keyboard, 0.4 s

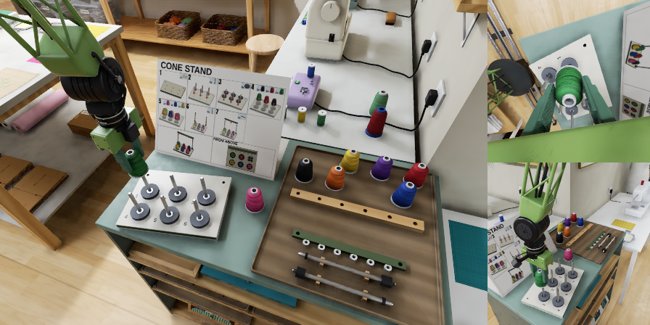R -316 532 514, 0 100 0, 35 0 94, 45. Camera 683, -4 73 68, 100 6 0

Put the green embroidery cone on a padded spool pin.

> d4 f3 w1 x10
